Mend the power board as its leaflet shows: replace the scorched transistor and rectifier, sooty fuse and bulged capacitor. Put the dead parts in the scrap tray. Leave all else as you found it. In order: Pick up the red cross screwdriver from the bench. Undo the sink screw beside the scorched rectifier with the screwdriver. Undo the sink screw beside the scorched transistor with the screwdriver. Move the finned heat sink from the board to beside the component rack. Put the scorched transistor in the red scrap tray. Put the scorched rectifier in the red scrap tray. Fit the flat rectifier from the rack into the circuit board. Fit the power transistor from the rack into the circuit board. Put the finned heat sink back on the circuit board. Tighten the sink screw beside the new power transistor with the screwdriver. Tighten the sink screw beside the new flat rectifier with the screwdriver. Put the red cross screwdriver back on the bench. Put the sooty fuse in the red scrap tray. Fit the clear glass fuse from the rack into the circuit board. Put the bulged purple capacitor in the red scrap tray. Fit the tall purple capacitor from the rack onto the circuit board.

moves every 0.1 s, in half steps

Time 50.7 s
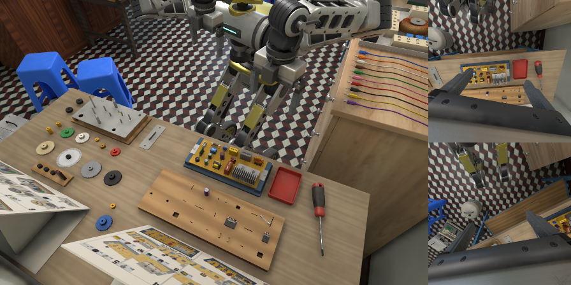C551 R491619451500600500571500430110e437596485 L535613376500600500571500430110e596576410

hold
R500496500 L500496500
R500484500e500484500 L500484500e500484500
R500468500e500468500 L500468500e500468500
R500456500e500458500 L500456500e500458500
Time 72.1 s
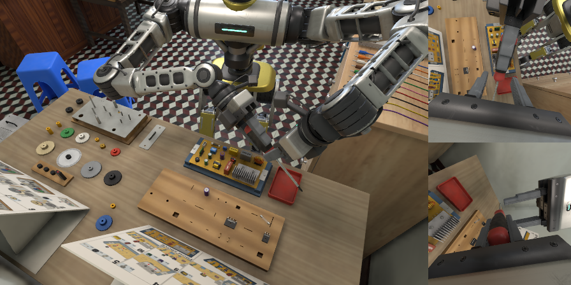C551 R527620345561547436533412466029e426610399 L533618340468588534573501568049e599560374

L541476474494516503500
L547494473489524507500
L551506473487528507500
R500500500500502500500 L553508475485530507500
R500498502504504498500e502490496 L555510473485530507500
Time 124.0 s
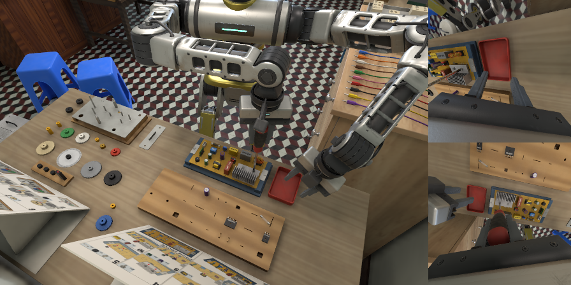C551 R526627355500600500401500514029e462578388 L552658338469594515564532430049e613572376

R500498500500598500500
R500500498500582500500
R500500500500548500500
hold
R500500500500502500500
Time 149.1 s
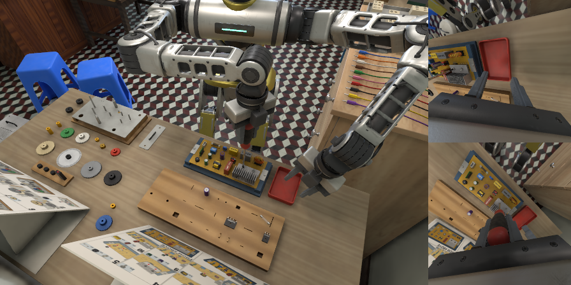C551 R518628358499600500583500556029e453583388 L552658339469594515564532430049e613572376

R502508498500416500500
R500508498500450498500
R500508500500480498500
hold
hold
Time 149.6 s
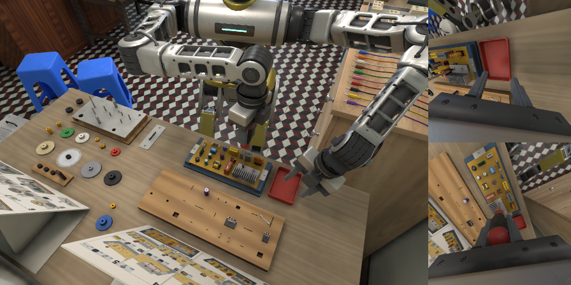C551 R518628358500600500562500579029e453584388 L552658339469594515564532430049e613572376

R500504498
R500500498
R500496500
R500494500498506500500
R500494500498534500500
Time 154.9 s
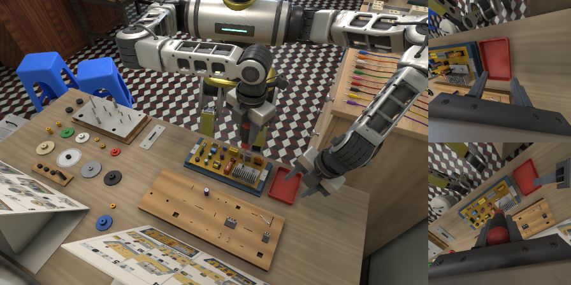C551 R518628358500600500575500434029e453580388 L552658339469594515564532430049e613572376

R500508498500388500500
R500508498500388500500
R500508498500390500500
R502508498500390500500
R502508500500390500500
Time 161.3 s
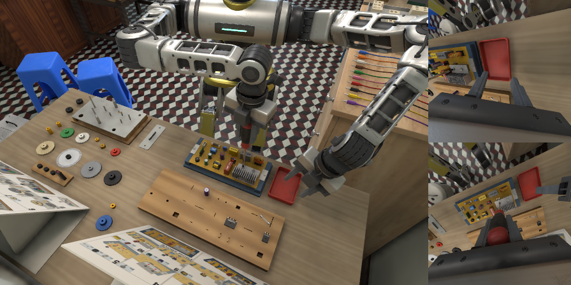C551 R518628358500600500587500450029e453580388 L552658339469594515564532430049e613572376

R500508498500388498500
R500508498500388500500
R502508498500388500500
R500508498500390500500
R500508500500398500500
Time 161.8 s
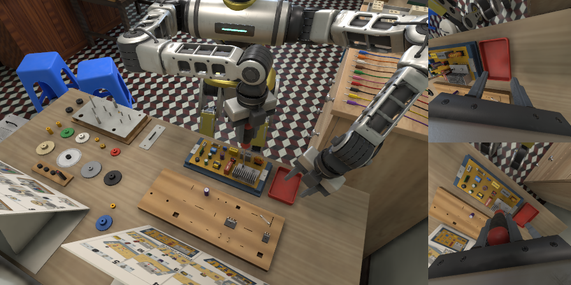C551 R518628358499600500592500539029e453582388 L552658339469594515564532430049e613572376

R500510500500414500500
R500510500500448500500
hold
R500510498
hold
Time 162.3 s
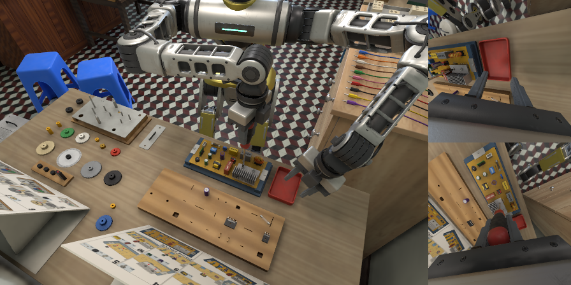C551 R518628358500600500562500578029e453583388 L552658339469594515564532430049e613572376

hold
R500506500
R500502500
R500498500
R500496500500504498500
R500496500500532498500
R500498500500566500500
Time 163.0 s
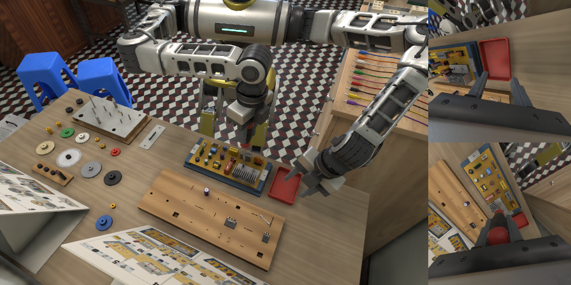C551 R518627358500600500574500567029e453582388 L552658338469594515564532430049e613572376

R500498500500590500500
R500498500500602500500
R498500500500608500500
R498500500500610500500
R500500502500610500500
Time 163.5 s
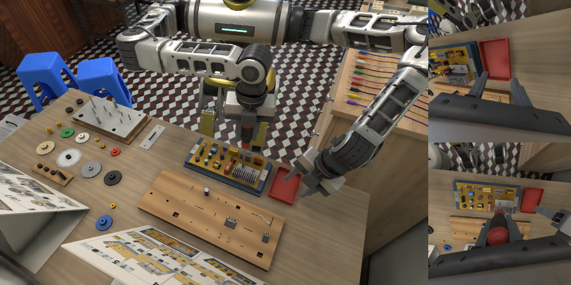C551 R518627358500600500597500476029e453581388 L552658338469594515564532430049e613572376

R500500502500610500500
R500500500500608500500
R500500500500608500500
R502498502500610500500e500484504
R502498502500610500500
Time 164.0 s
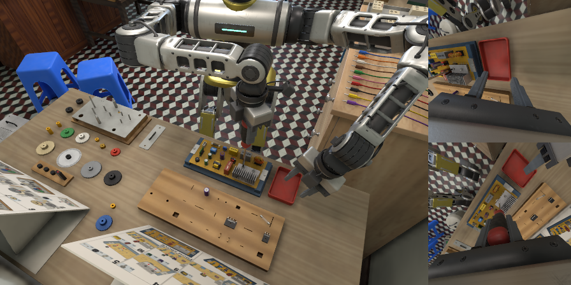C551 R518627358500600500530500405029e453578389 L552658338469594515564532430049e613573377

R502500500500610500500
R500500498500610500500
R500500500500610500500
R500500500500608500500
R502500500500608500500
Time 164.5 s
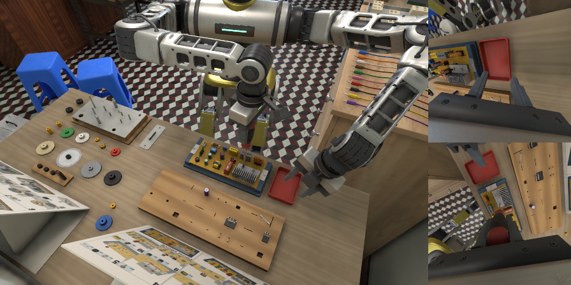C551 R518627358500600500434500425029e453575389 L552658338469594515564532430049e613573377

R502500500500610500500
R500498500498610500500
R500500500498610500500
R500500500500610500500
R500500498502608500500
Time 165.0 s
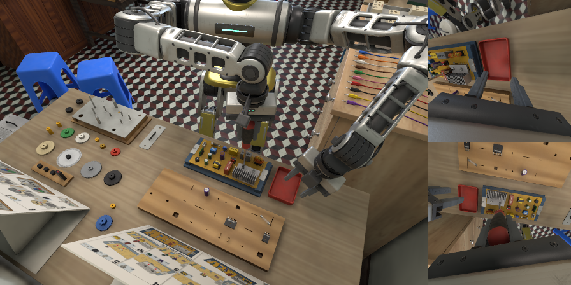C551 R518627358500600500402500517029e453571390 L552658338469594515564532430049e613573377

R500500498500598500500
R500500500500582500500
R500504500500548500500
R500508500500516500500
R500510500
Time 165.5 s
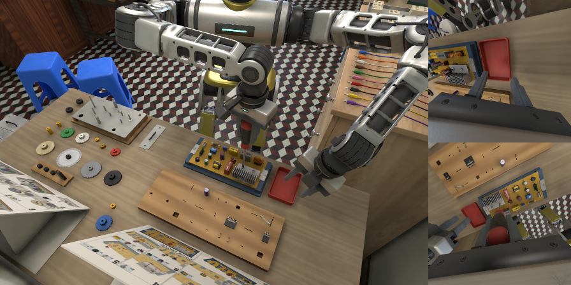C551 R518628358500600500421500562029e454569391 L552658339469594515564532430049e613573377

R500510498
hold
hold
hold
R500510500500466500500
R500510500500430500500
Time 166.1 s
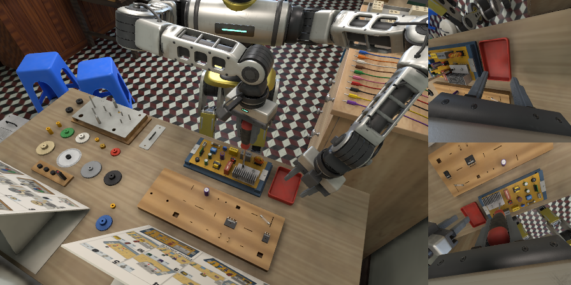C551 R518628358500600500416500554029e454570391 L552658339469594515564532430049e613573377

R500510500500406498500
R500510500500394498500
R500510500500388498500
R500510500500388500500
R500510498500388498500
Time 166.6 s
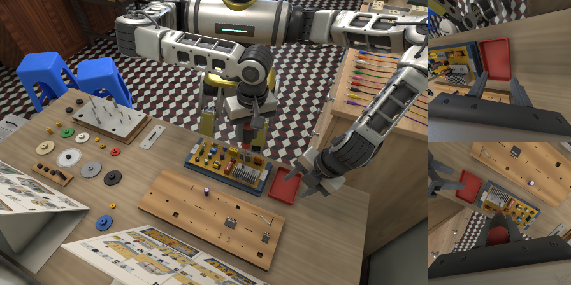C551 R518628358499600500407500464029e454574390 L552658339469594515564532430049e613573377

R500510498500388498500e494512497
R500510498500388498500
R500510500500388498500
R500510500500388498500
R500510500500388498500
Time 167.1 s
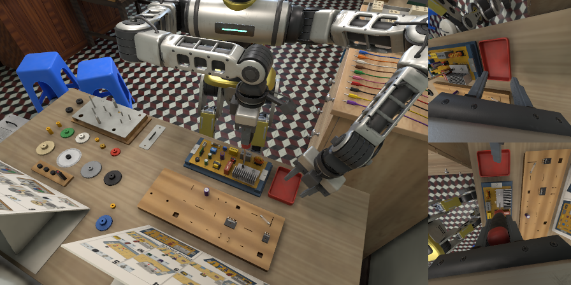C551 R518628358500600500483500402029e453576389 L552658339469594515564532430049e613572376

R500510498500388498500
R500510498500388498500
R500510498500388500500
R502510500500388500500
R500510500500388500500
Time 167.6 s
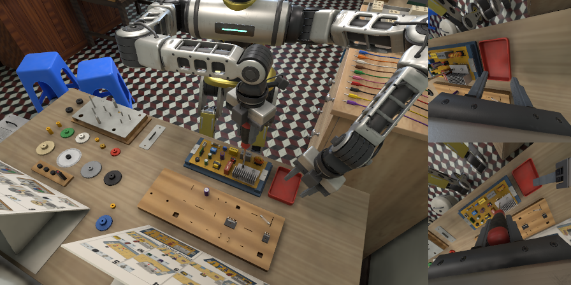C551 R518628358499600500568500427029e453579389 L552658339469594515564532430049e613572376

R500510500500388498500
R500510498502388498500
R500510498502388500500
R502510498500388500500
R502510498500390500500
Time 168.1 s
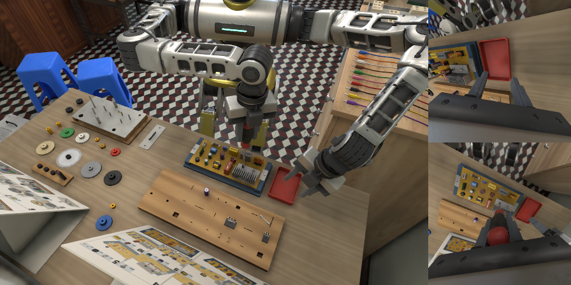C551 R518628358499600500595501530029e453581388 L552658339469594515564532430049e613572376

R502510498500400498500
R500510500500416498500
R500510500500448498500
hold
hold
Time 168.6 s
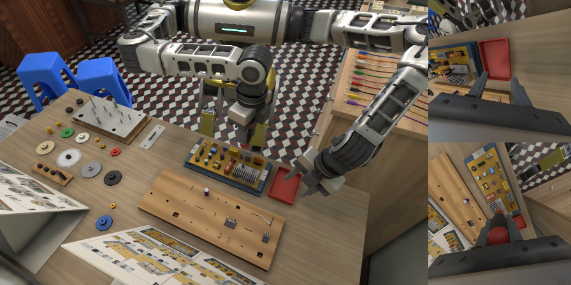C551 R518628358500600500562500578029e453582388 L552658339469594515564532430049e613572376

R502510500500498500500
hold
R500506498
R500502498
R500500500
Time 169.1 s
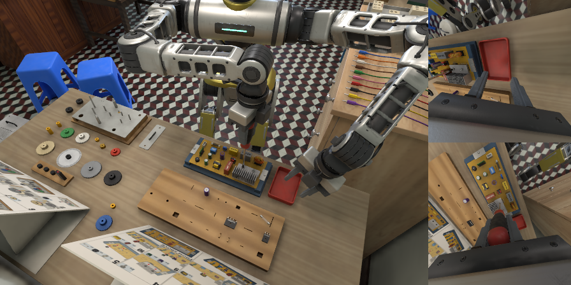C551 R518628358499600500562500578029e454582388 L552658338469594515564532430049e613572376

R500496500500504498500
R500496500500534498500
R500498500500566500500
R500500500500590500500
R498500500500602500500
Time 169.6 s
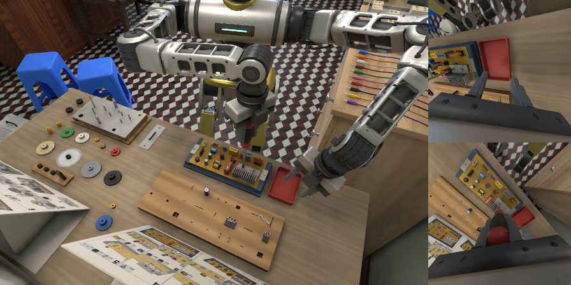C551 R518627358500600500589500545029e453582388 L552658338469594515564532430049e613572377

R498500500500608500500
R500500502500610500500
R500498502500610500500
R500498500500610500500
R500500500500610500500
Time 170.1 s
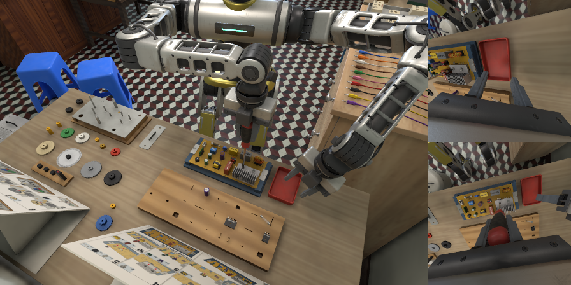C551 R518627358500600500585500448029e453580388 L552658338469594515564532430049e613572376

R500502500500608500500e498484504
R500500500500608500500
R502500500500610500500
R502500500498610500500
R502500500498608500500
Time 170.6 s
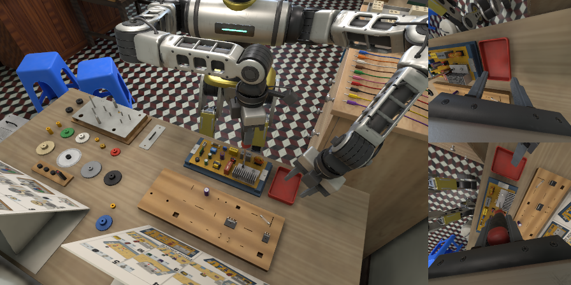C551 R518627358500600500500500400029e453576389 L552658338469594515564532430049e613572376

R500500500500610500500
R500500498500610498500
R500498498498610500500
R502498498498610500500
R502500500498608500500
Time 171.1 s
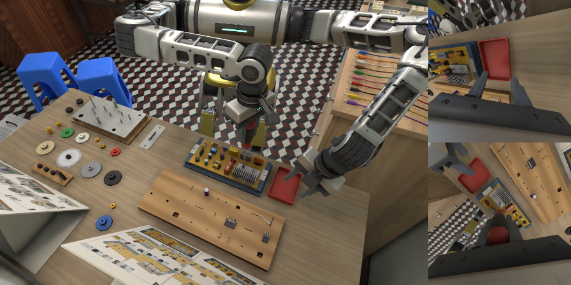C551 R518627358500600500414500449029e453573390 L552658338469594515564532430049e613572376

R500500500500608500500
R500500500500610500500
R500502498500608500500
R500500500500598500500
R500502500500582500500
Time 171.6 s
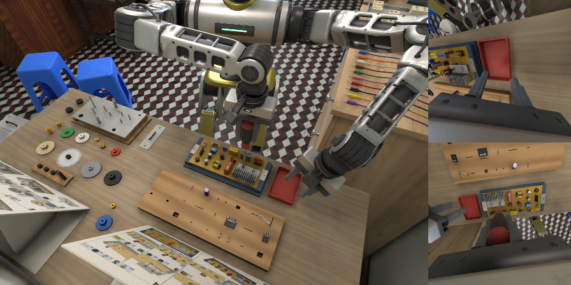C551 R518627358500600500410500543029e454569391 L552658338469594515564532430049e613572376

R500504500500548500500
R500506500500518500500
R500510500
R500510500
hold
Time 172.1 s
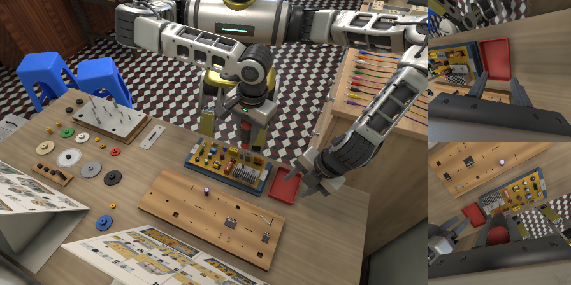C551 R518628358500600500422500562029e454568391 L552658339469594515564532430049e613572376

R500510498500498500500
hold
hold
R500510500498464500500
R500510500500428500500
R500510498500406500500
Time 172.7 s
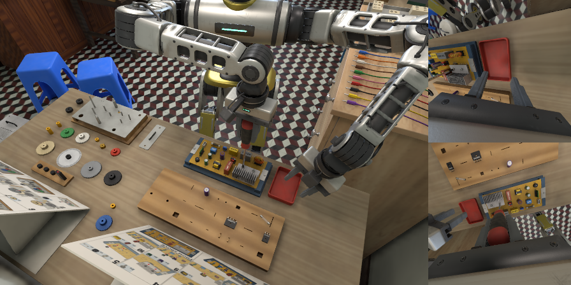C551 R518628358500600500409500541029e454570391 L552658339469594515564532430049e613572376

R498510500500396500500
R498510500500390498500
R498510500500388498500
R500510500500388500500
R500510500500388500500
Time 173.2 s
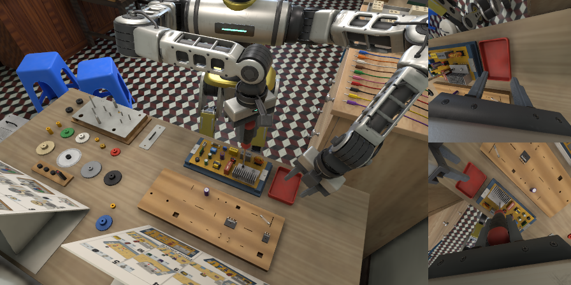C551 R518628358500600500416500446029e453574390 L552658339469594515564532430049e613572376

R500510498500388500500
R500510498500388500500
R500510498500388500500
R500510498500388500500
R500510498500388498500
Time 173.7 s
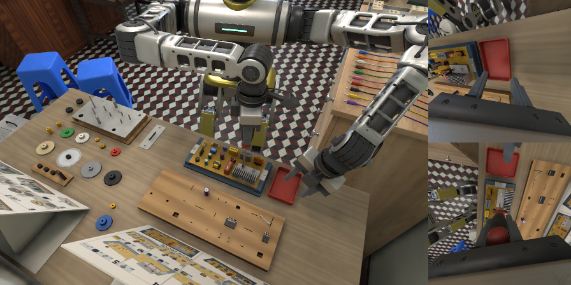C551 R518628358499600500503500400029e453577389 L552658339469594515564532430049e613572376

R500510498500388498500
R500510500500388498500
R500510500500388500500
R500510498500388500500
R500510498502388500500
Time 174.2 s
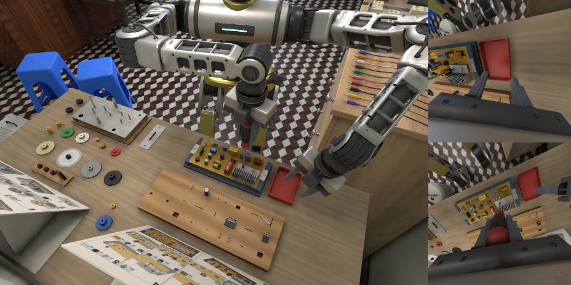C551 R518628358500600499587500450029e453580388 L552658339469594515564532430049e613572376

R500510498500388500500
R500510498500388500500
R500510498500388500500
R500510498500390500500
R500510498500398500500
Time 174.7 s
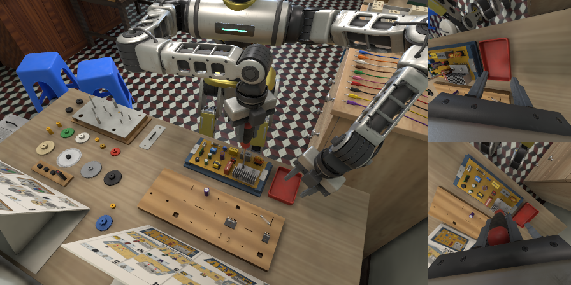C551 R518628358500600500588500548029e453582388 L552658339469594515564532430049e613572376

R500510500500414500500
R500510500500448500500
hold
hold
hold
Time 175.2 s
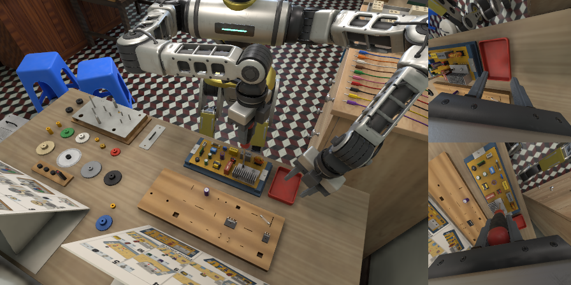C551 R518628358500600500562500578029e453583388 L552658339469594515564532430049e613572376

R500496498 L500500500500500500524
R498480500
R489462505500500500500
R477458512500502500500 L500500500
R460472518500506500500
